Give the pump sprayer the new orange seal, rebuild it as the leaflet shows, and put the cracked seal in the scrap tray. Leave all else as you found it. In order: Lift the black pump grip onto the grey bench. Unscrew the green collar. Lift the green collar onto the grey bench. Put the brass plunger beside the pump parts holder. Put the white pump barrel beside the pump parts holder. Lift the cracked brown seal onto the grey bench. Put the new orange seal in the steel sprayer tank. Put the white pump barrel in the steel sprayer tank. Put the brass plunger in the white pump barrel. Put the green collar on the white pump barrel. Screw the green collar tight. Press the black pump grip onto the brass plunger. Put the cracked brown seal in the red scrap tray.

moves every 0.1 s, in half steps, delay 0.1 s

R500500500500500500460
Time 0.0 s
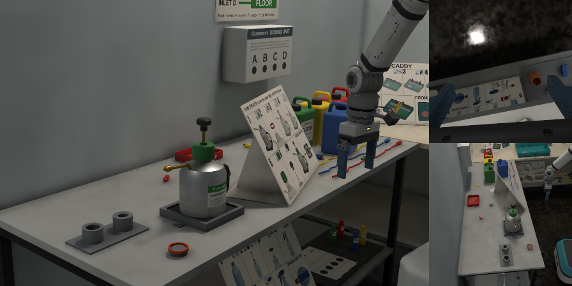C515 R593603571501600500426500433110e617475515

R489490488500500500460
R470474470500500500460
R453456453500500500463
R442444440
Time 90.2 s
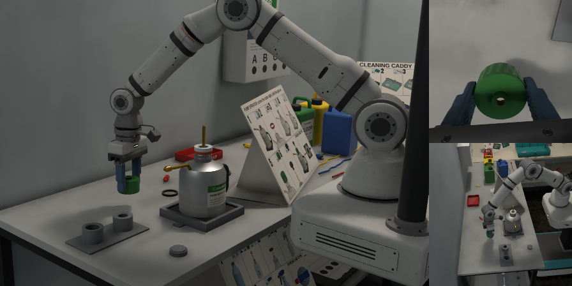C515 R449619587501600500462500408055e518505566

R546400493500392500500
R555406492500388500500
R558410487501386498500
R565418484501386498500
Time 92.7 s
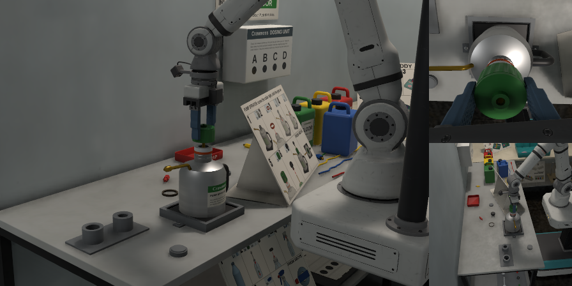C515 R497584577500600500554500584055e566468552

R500536500
R500524500
R500510500
hold
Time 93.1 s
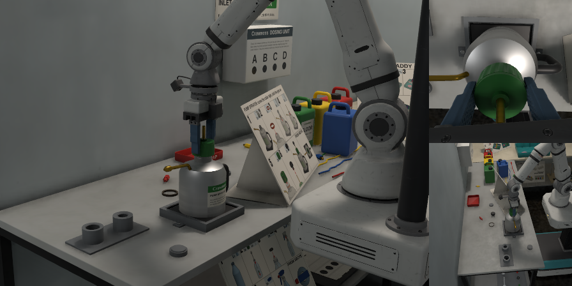C515 R497592577499600500554500584055e561470554

hold
R500504500500546500500
R500504500500592500500
R500504500500610500500
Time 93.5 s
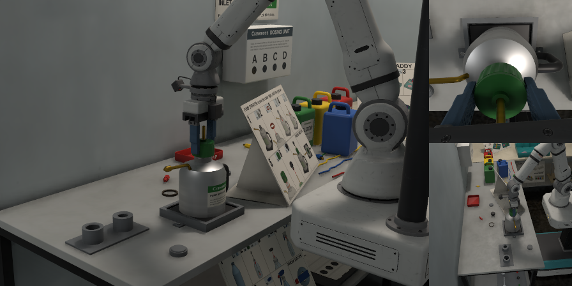C515 R497592577499600500564500577055e561470554

R500502500500612500500
R500502500500614500500
R500504500500614500500
R500504500500612500500
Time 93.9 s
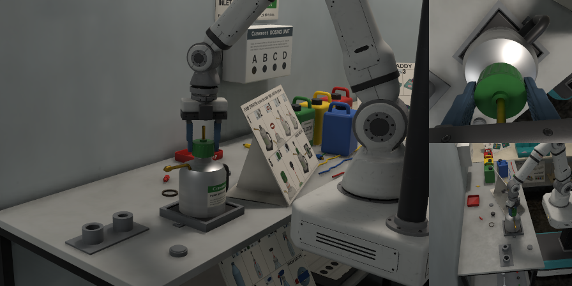C515 R498593577500600501600500505055e561470554

R500504500500612500500
R500504500500614500500
R500504500500614500500
R500502500500612500500
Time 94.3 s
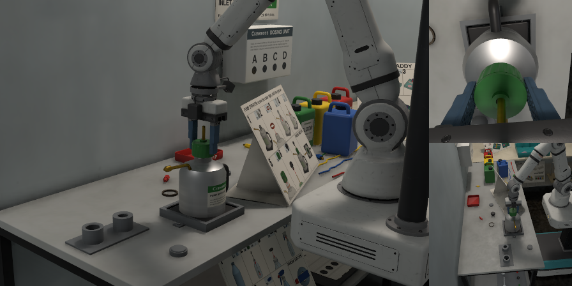C515 R498593577500600501570500429055e561470554

R500502500500612500500
R500504500500612500500
R500504500500612500500
R499504502500614500500
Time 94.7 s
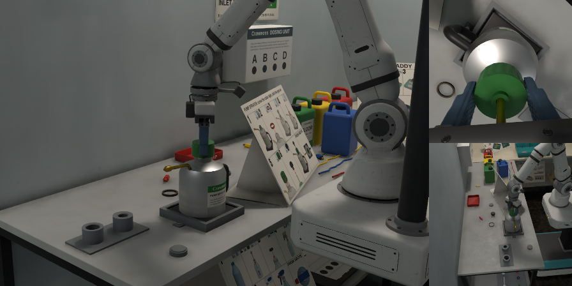C515 R498593577500600500494500400055e561470554

R499504502500614500500
R499504502500612500500
R498506503500612500500
R498504503500612500500
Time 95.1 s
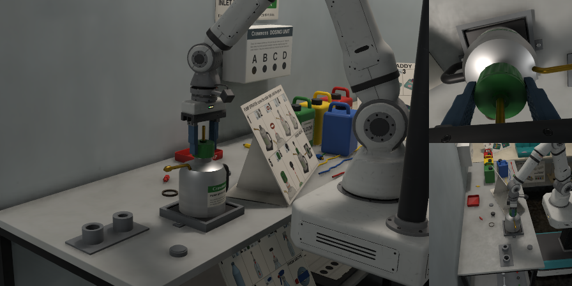C515 R497593577501600500422500438055e561470554

R498504503500614500500
R498504503500614500500
R499504504500612500500
R499504504500612500500
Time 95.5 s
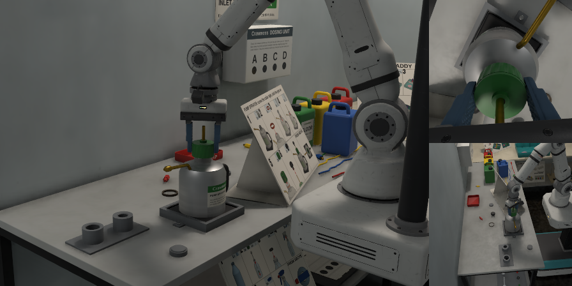C515 R497593577500600499401500517055e560470554

R499504504500612500500
R498504503500614500500
R498504503500614500500
R498504503499612502500
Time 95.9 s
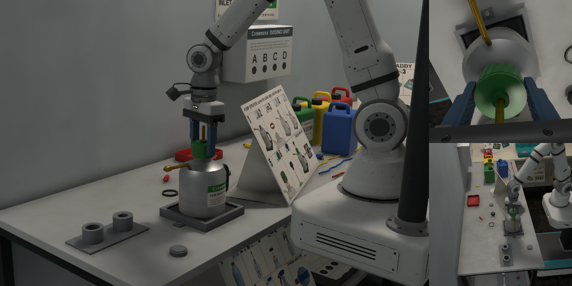C515 R497593577500600499446500584055e560470554

R499504502500604500514
R499504502500566500511
R499504502499526502500
hold
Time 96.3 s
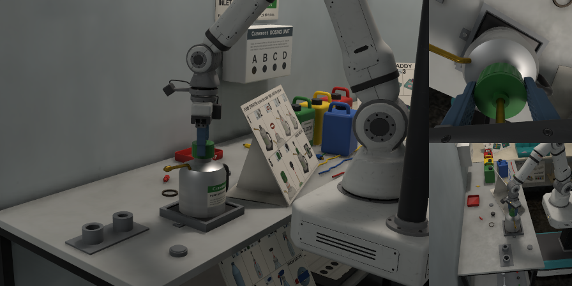C515 R497593577499600500512500599055e560470554

R500500500500500500500
hold
R500498500500492500500
R500498500500454500500
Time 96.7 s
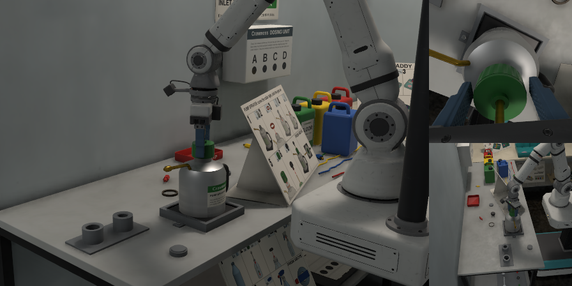C515 R497594577499600500515501599066e560470554

R500500500502412501500
R500500500502392501500
R502500501500388500500
R502500501500388500500
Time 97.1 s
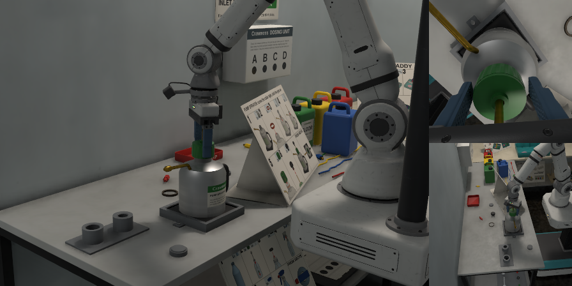C515 R497594577499600500461500592066e560470554

R500500500500390500500
R500500500500390500500
R500500500500388500500
R501500498500388500500
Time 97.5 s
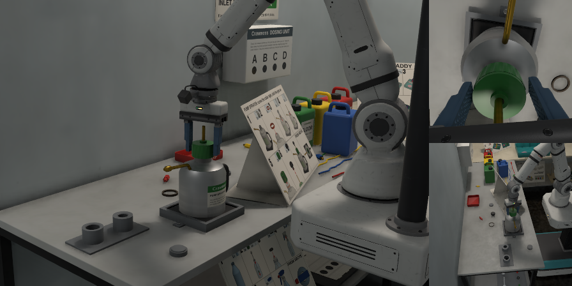C515 R497594577500600499403500523066e560470554

R501500498500388500500
R500500500500390500500
R500500500501390498500
R500498500501388498500
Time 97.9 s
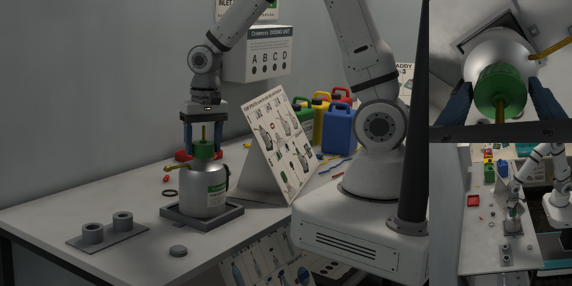C515 R497594577500600499412500452066e560470554

R500498500500388500500
R500500500499390502500
R500500500500390500500
R500500500502388501500
